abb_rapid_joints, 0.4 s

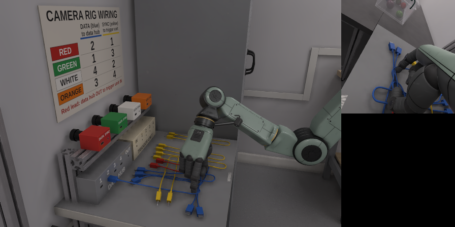R joints -23 24 96 37 -103 -57, 527 328 18, 1 2 -100, -7 100 2, 24, tips 23 35 128, 29 105 150, 8 52 89, -13 48 80. Torso joints 544. Camera 197 963 512, 53 -77 -36, -83 -56 0
MoveAbsJ [-23.0,24.5,96.5,36.8,-103.2,-57.0], vmax, fine, tool0;
g_MoveTo 24.5;
Set_thumb [22.7,35.3,128.4];
Set_index [28.7,105.3,150.5];
Set_middle [8.0,52.4,89.2];
Set_ring [-13.4,48.3,79.9];
Set_torso [543.7];

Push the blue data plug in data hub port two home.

MoveAbsJ [-23.4,24.5,96.0,35.8,-103.9,-57.5], vmax, fine, tool0;
g_MoveTo 8.4;
Set_thumb [23.3,35.0,128.4];
Set_index [26.1,93.9,148.6];
Set_middle [8.0,52.3,88.9];
Set_ring [-13.3,48.3,79.2];
